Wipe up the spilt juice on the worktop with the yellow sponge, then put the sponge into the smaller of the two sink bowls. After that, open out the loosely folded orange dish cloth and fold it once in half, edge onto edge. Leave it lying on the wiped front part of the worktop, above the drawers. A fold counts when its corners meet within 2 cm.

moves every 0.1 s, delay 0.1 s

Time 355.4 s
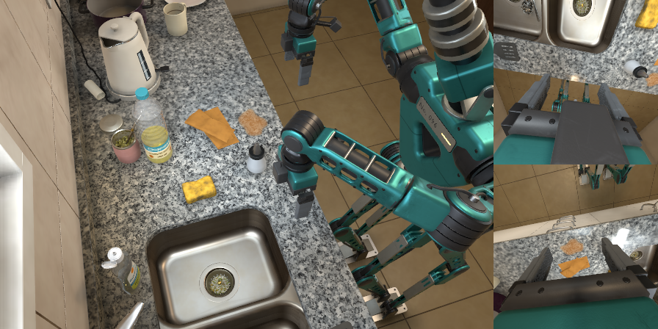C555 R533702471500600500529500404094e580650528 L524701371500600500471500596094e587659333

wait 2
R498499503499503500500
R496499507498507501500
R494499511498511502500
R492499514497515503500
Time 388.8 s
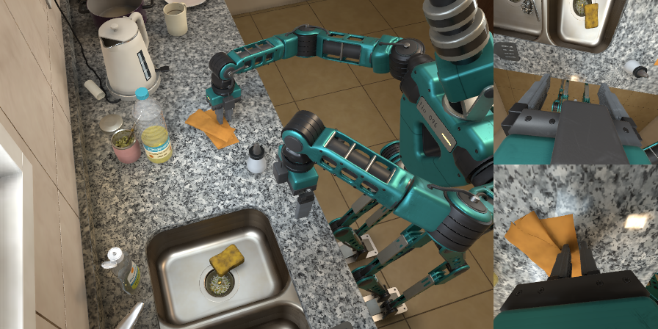C555 R481757474497600497588504547020e544712514 L525701371500600500471500596094e587659333

hold
hold
hold
hold
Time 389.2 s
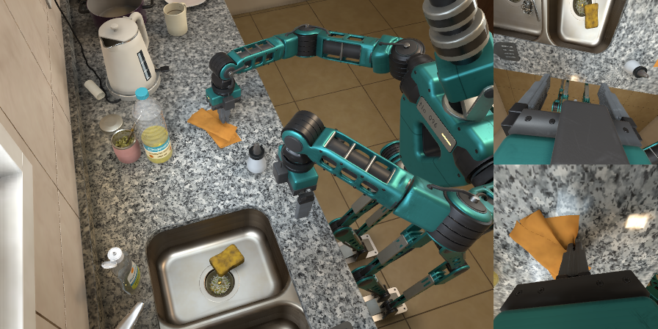C555 R481757474496600497588505547002e545712514 L524701371500600500471500596094e587659333

hold
hold
R500498500500499499500
R498491499
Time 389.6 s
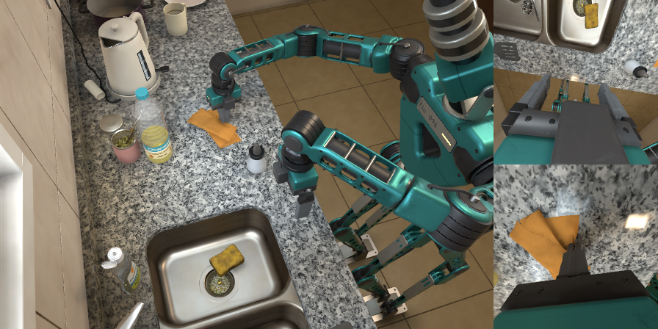C555 R481757474497600497588504547002e544712514 L524701371500600500471500596094e587659333

R496479498501498500500
R495468497501497500500
R493460496501496500500
R493456496501496500500
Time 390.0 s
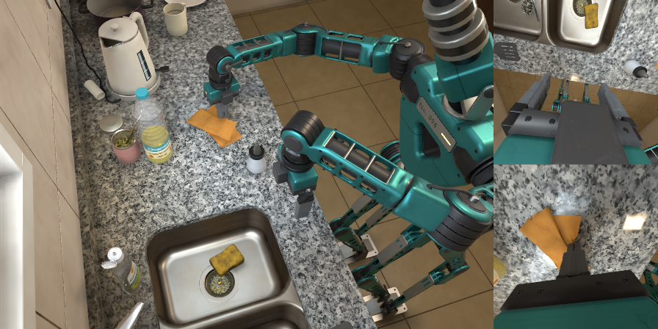C555 R479748474497600498587504549002e542708512 L524701371500600500471500596094e587659333

R494454498501495500500
R495454500502493501500e494470490 Le500500500
R496453504503489502500e498462495
R499453508503486503500e502460500
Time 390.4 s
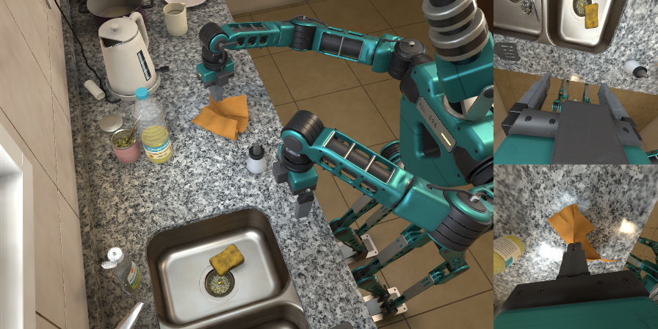C555 R476725473496600500581503559002e539693506 L524701371500600500471500596094e587658333

R502453512504484504500e508462505
R503453517505481504500e509464505
R505453520505478504500e512467507
R507456522505477504500e514471510
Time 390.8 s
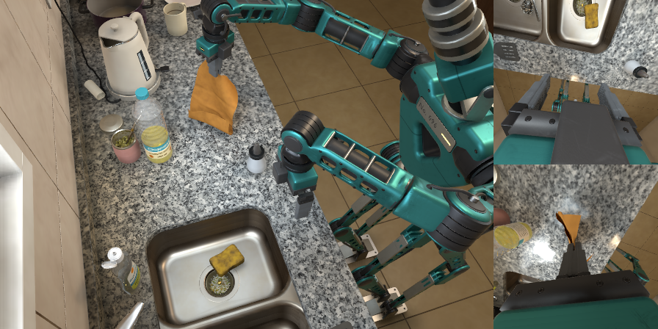C555 R477704479490599505562503579002e543677509 L524701371500600500471500596094e587659333

R508464527506476503500e516477513
R509473533506474501500e516482515
R511484537505474498500e516488517
R512492539505475497500e516494519
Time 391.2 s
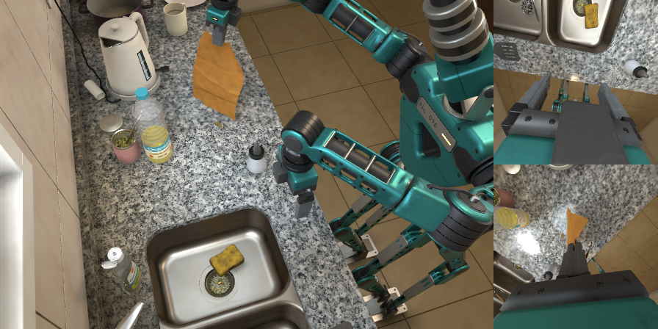C555 R481689492484598508528497596002e550669516 L524701371500600500471500596094e587659333

R512498540506476496500e514500519
R512502540506476496500e512505519
R511503538505478496500e512505517
R510502534504480496500
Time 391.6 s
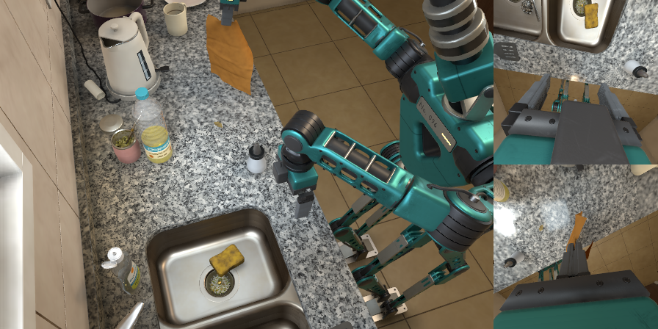C555 R486689510486598510491488599002e556670524 L524701371500600500471500596094e587659333

R507501524503486497500
R504501514502492498500
R502501507502496499500
hold
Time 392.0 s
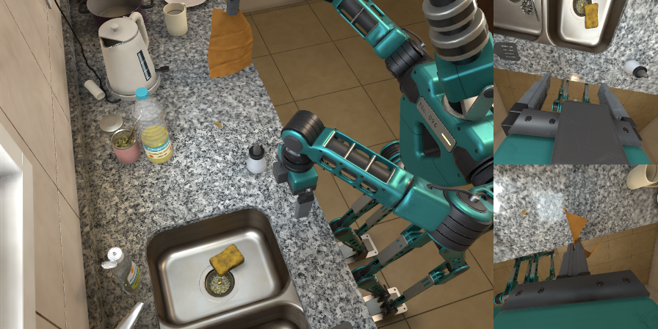C555 R489689520488599512472485595002e558671527 L524701371500600500471500596094e587659333

hold
hold
hold
hold
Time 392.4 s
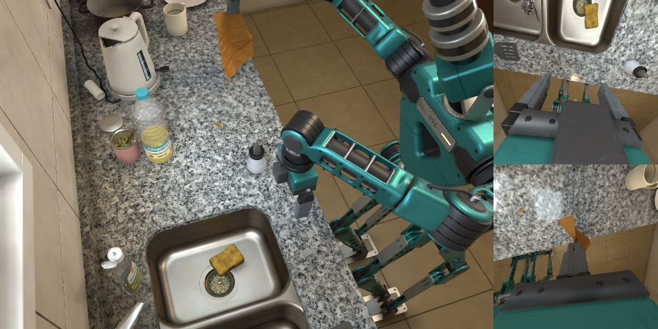C555 R489689520488598513472484595002e558671527 L524701371500600500471500596094e587659333

hold
hold
hold
hold
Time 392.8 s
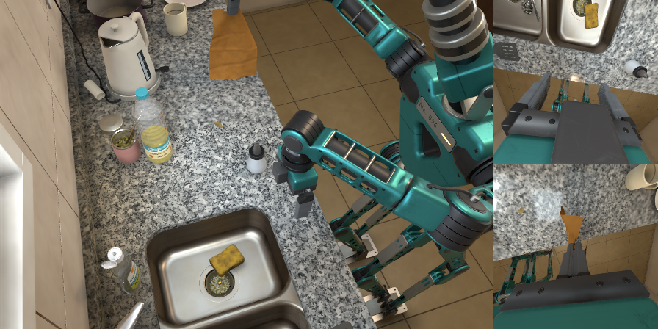C555 R489689520488598513472485595002e558671527 L524701371500600500471500596094e587659333

hold
hold
hold
hold
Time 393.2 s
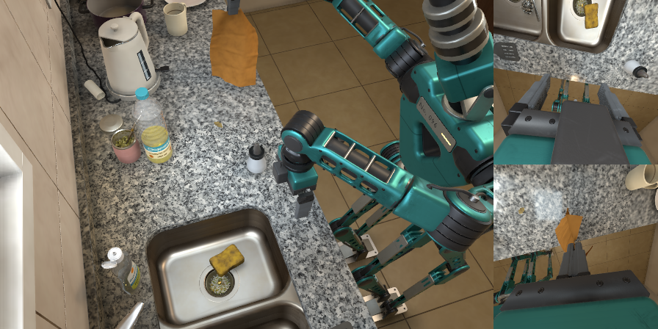C555 R489689520488598513472485595002e558671527 L524701371500600500471500596094e587659333

hold
hold
hold
hold
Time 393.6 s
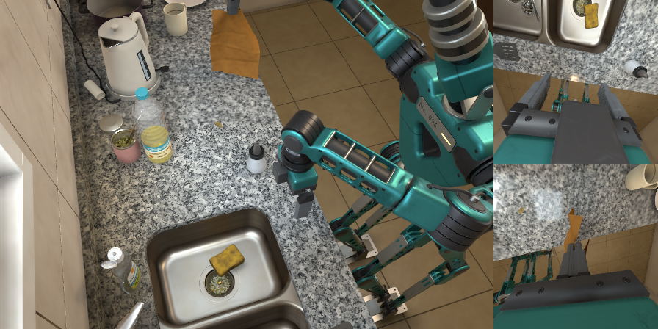C555 R489689520488598513472485595002e558671527 L524701371500600500471500596094e587659333

hold
hold
hold
hold
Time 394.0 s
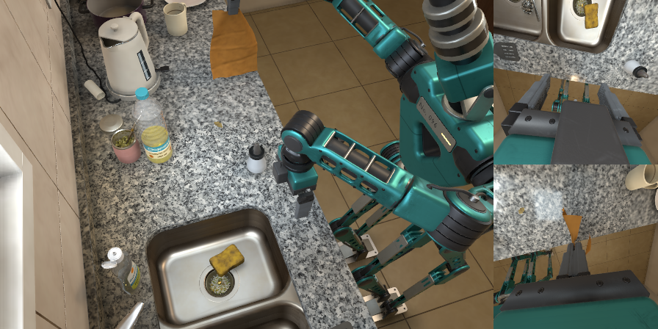C555 R489689520488598513472485595002e558671527 L524701371500600500471500596094e587659333

hold
hold
hold
hold
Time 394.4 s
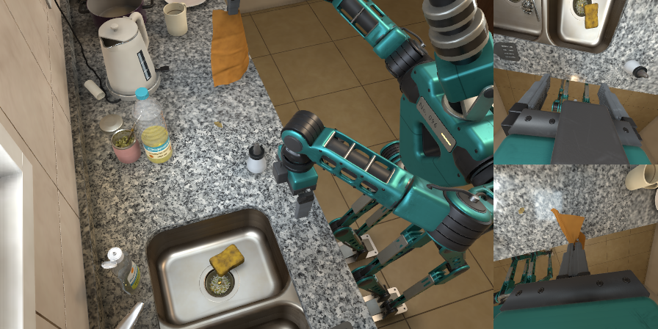C555 R489689520488598513472485595002e558671527 L524701371500600500471500596094e587659333

hold
hold
hold
hold
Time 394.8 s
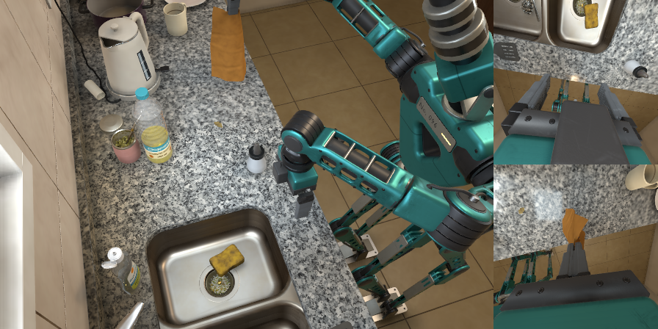C555 R489689520488598513472485595002e558671527 L524701371500600500471500596094e587659333

hold
hold
hold
hold
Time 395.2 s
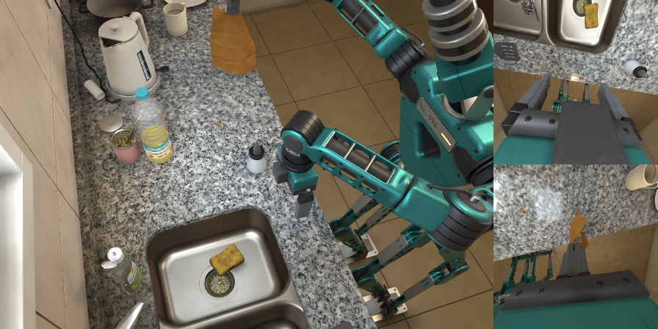C555 R489689520488598513472485595002e558671527 L524701371500600500471500596094e587659333

hold
hold
hold
hold
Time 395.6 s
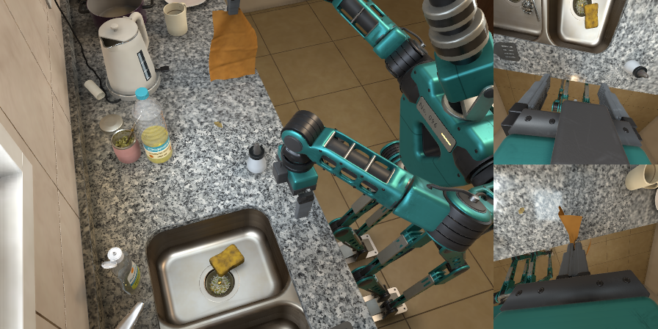C555 R489689520488598513472485595002e558671527 L524701371500600500471500596094e587659333

hold
hold
hold
hold
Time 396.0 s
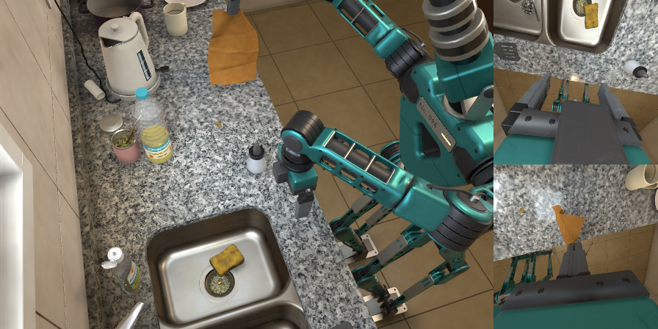C555 R489689520488598513472485595002e558671527 L524701371500600500471500596094e587659333

hold
hold
hold
hold
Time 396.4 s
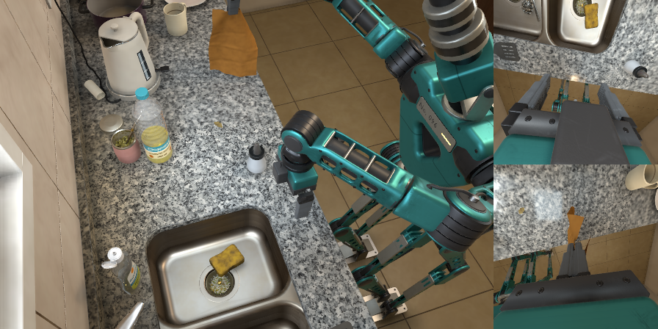C555 R489689520488598513472485595002e558671527 L524701371500600500471500596094e587659333

hold
hold
hold
hold
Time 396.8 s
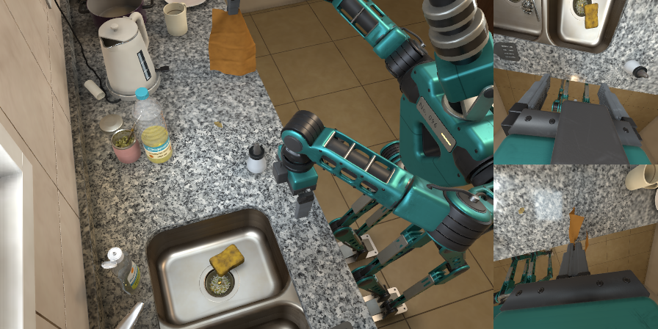C555 R489689520488598513472485595002e558671527 L524701371500600500471500596094e587659333

hold
hold
hold
hold
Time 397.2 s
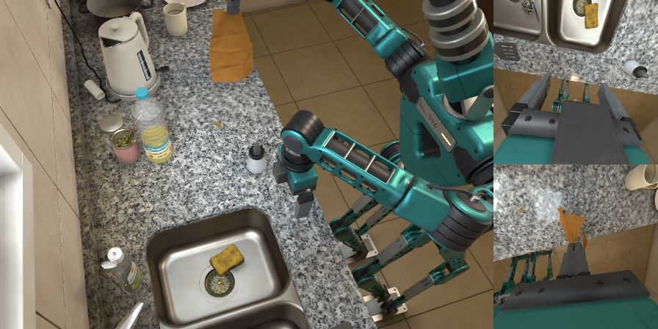C555 R489689520488598513472485595002e558671527 L524701371500600500471500596094e587659333

hold
hold
R501504496
R502508490
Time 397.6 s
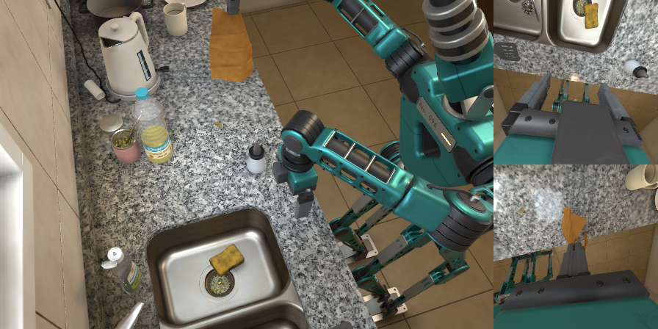C555 R489690519488598513472485595002e558671527 L524701371500600500471500596094e587659333

R503516482
R505522474
R506526469
R506528467499499499500
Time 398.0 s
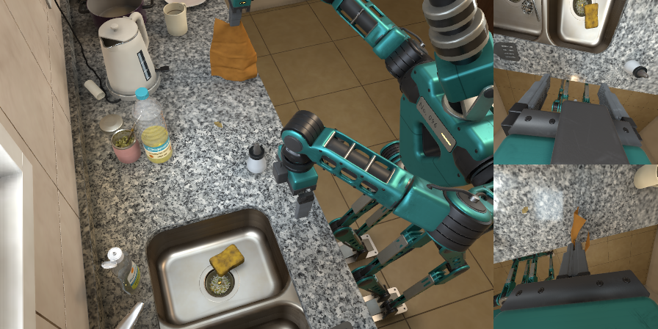C555 R491698510488598513472484595002e559675529 L524701371500600500471500596094e587659333

R506529467
R506529467498500499500
R506530468497500498500
R505531469497500497500
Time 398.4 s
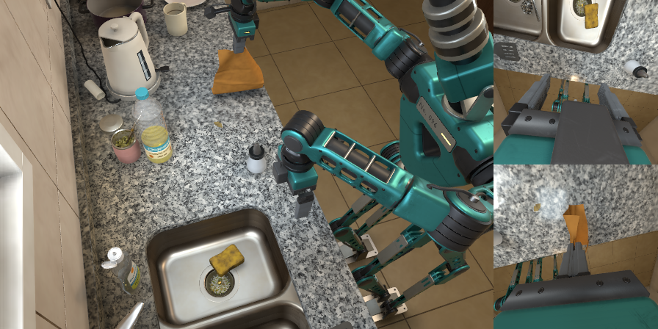C555 R493711495489599511471486595002e557679529 L524701371500600500471500596094e587659333

R505532468496500496500
R505532468496500496500e491504492
R504532469496500496500e491503491
R504532470495500496500
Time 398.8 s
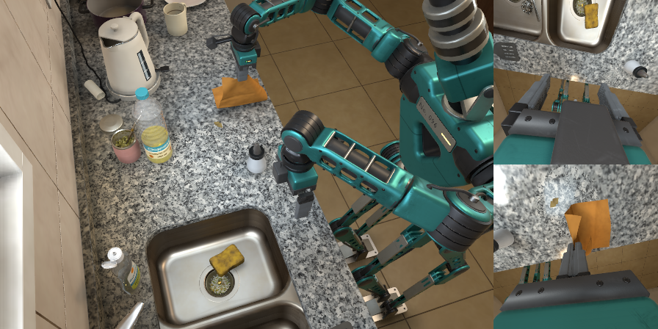C555 R496725481495600506471493595002e553681525 L524701371500600500471500596094e587659333

R504530473496500496500
R504528476497500497500
R503524480
R503522483499500499500
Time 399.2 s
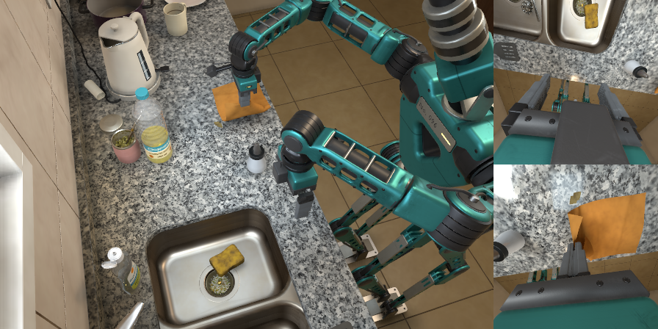C555 R498738469501600501471499596002e549685521 L524701371500600500471500596094e587659333

R502521484
R502521484
R502521485
R502521485
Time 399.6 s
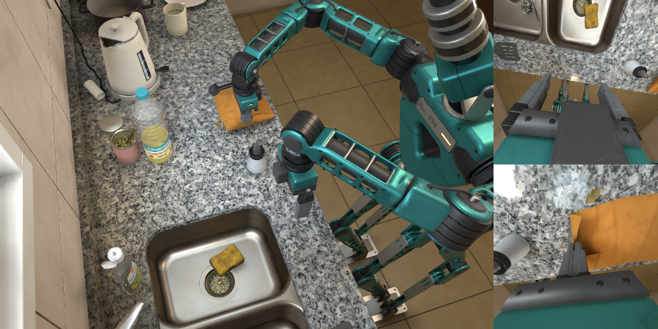C555 R498747463502600501471500596002e546687518 L524701371500600500471500596094e587659333

R501517488
R501512492
R501506496
hold
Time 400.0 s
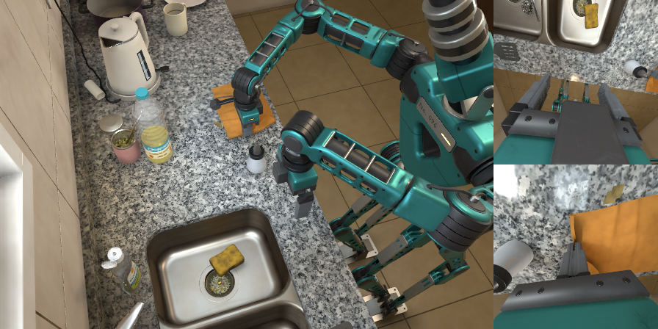C555 R499754458501600501471500596002e544689515 L524701371500600500471500596094e587659333

hold
hold
hold
R500500500500500500518
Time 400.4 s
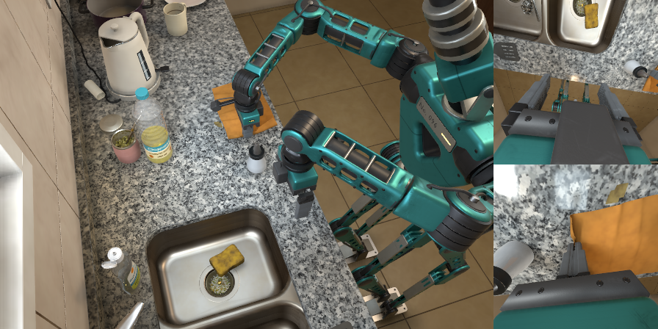C555 R499755457501600501471500596002e544690515 L524701371500600500471500596094e587659333

hold
hold
hold
hold
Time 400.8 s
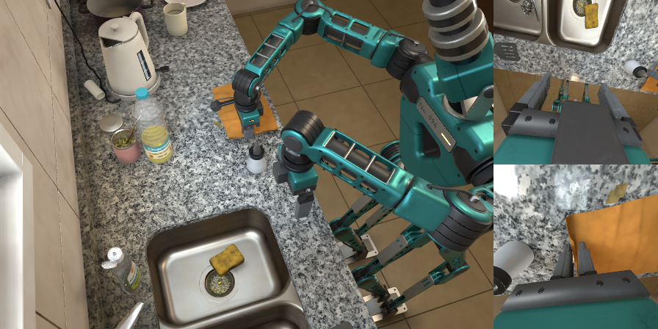C555 R499755457501600501471500596020e544690515 L524701371500600500471500596094e587659333

hold
hold
hold
hold
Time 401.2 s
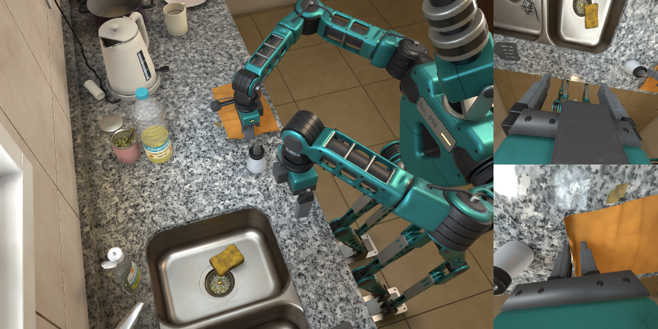C555 R499755457501600501471500596020e544690515 L524701371500600500471500596094e587659333

R500495501
R499488501
R499478501
R499470503e503485501
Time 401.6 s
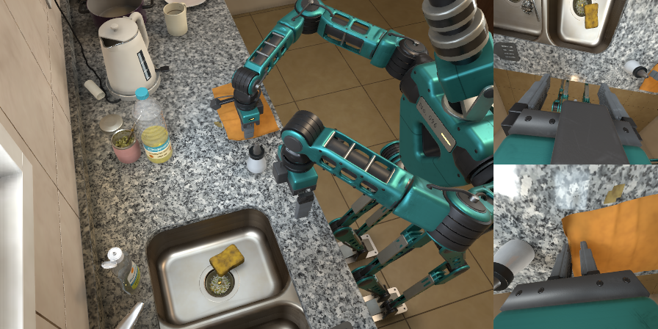C555 R499752458501600501471500596020e544689515 L524701371500600500471500596094e587659333

R497468510e506485505
R495471518500500500506
R492480530
R490488540500500500511
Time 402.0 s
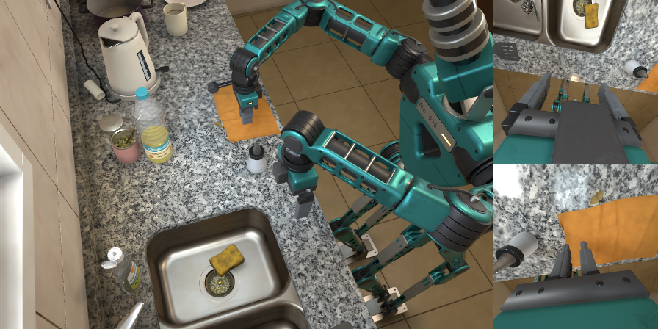C555 R497738464501600500471500596025e547683519 L524701371500600500471500596094e587659333

R489494545
R488495547500500500504
R488496548
R489496548500499500505
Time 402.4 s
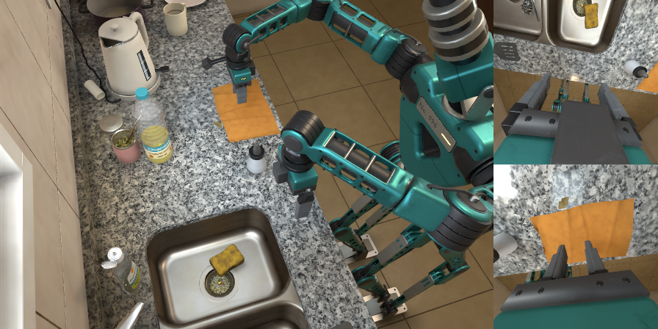C555 R492735484501600500471500596035e553685526 L524701371500600500471500596094e587659333

R488495548
R488495547501500500503
R490496541
R492497534e503497502
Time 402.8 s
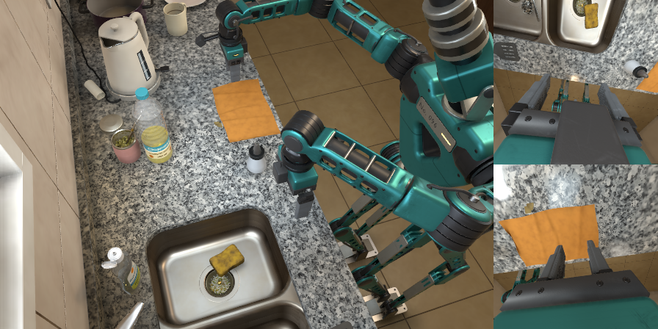C555 R487733505501600500470500596043e555686529 L524701371500600500471500596094e587659333

R494498524
R496499514
hold
R500500501
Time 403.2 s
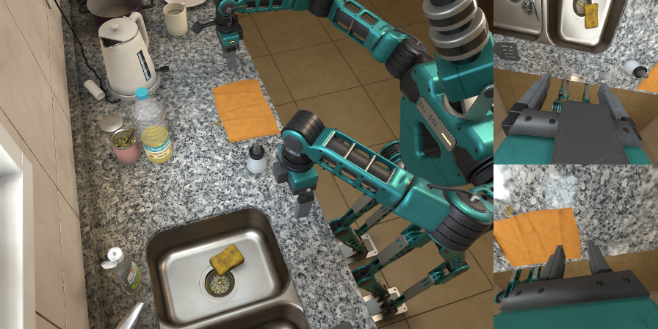C555 R485732514501600500470500596043e556686529 L524701371500600500471500596094e587658333

hold
hold
R501504500
R502509501499500500489
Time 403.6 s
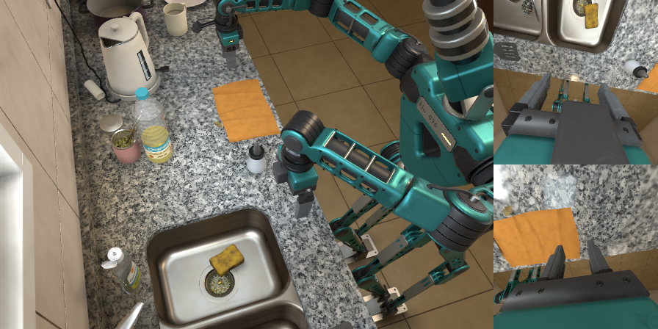C555 R485732514501600500470500596043e556686530 L524701371500600500471500596094e587658333

R504518502499501500500
R505525502499501500480
R506529502499501500500
R507530502499501500496
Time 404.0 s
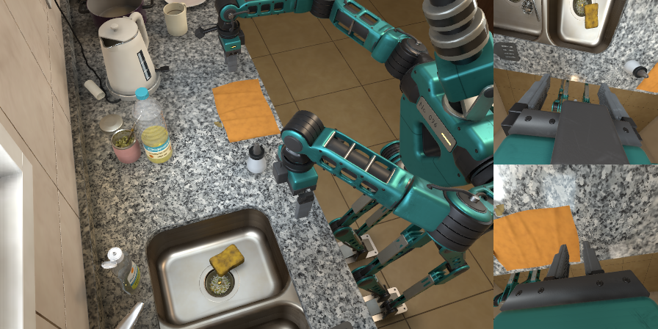C555 R487741515501600499471501596022e558690532 L524701371500600500471500596094e587658333

R506525502
R503519501499500500500
R501516500
R500515500
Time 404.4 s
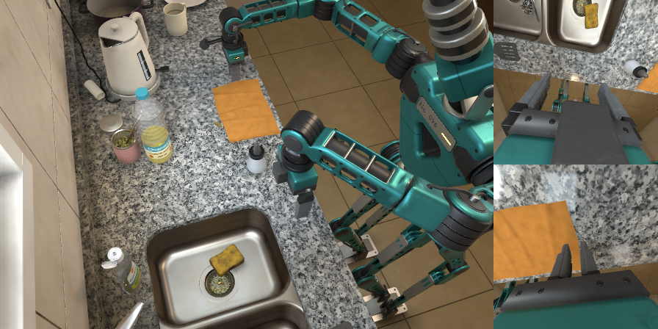C555 R489751516501600498472502596020e559693534 L524701371500600500471500596094e587658333

R500512500
R500509500
hold
R500501500
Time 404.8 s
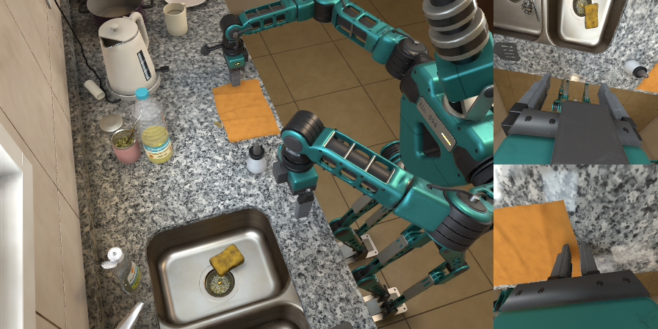C555 R489756516501600498472502596020e559694534 L524701371500600500471500596094e587658333

hold
hold
R500501500
R500502500
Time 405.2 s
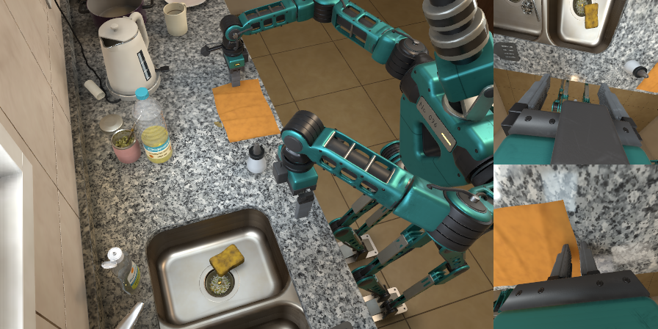C555 R489756516501600498472503596020e559694534 L524701371500600500471500596094e587658333

R500502500
R500503500
hold
hold
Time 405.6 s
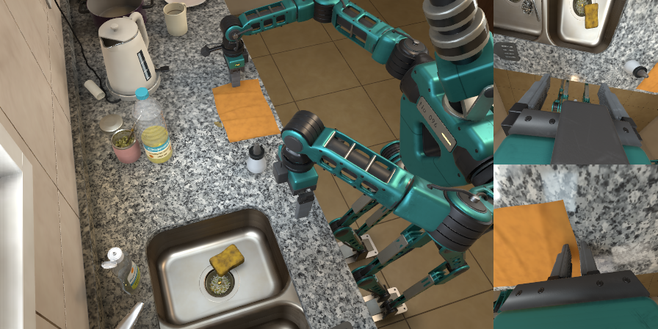C555 R489757516501600498472503596020e559694534 L525701371500600500471500596094e587658333

hold
hold
R500504500500500499480
hold
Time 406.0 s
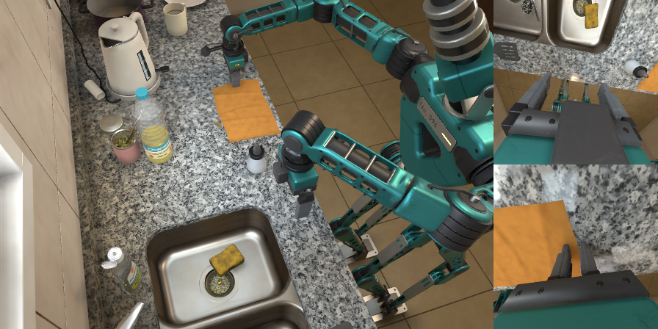C555 R489757516501600498472503596020e559694534 L525701371500600500471500596094e587658333

R500503500
hold
R501504502
hold
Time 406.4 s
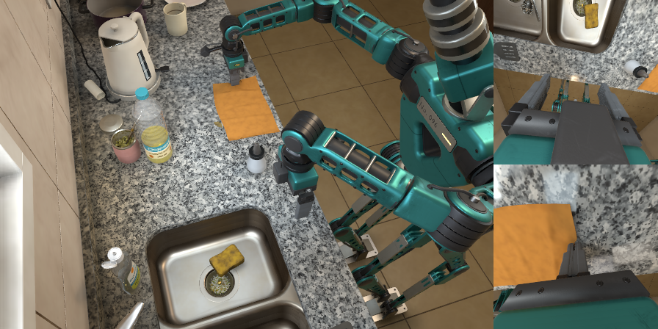C555 R489757515502600497472503596001e559694534 L525701371500600500471500596094e587659333

hold
hold
R501499500501500500500
R502493497
